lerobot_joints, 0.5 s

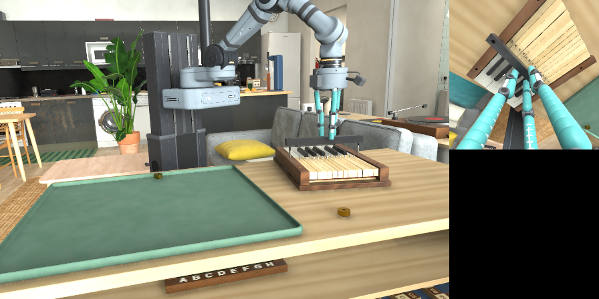R joints 2 -8 45 87 -15 55 123, 640 40 120, 0 0 -100, 75 -66 0, 28. Torso joints 792. Base. Camera 1149 -894 303, -71 68 -21, 70 72 -4
{"j1.pos": 1.9, "j2.pos": -8.0, "j3.pos": 45.1, "j4.pos": 87.3, "j5.pos": -14.8, "j6.pos": 55.3, "j7.pos": 122.6, "grip.pos": 22, "t1.pos": 791.8, "forward.pos": 0.0, "left.pos": 0.0, "turn_left.pos": 0.0}

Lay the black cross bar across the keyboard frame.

{"j1.pos": 1.8, "j2.pos": -7.9, "j3.pos": 45.8, "j4.pos": 87.7, "j5.pos": -14.4, "j6.pos": 54.0, "j7.pos": 122.9, "grip.pos": 15, "t1.pos": 791.8, "forward.pos": 0.0, "left.pos": 0.0, "turn_left.pos": 0.0}
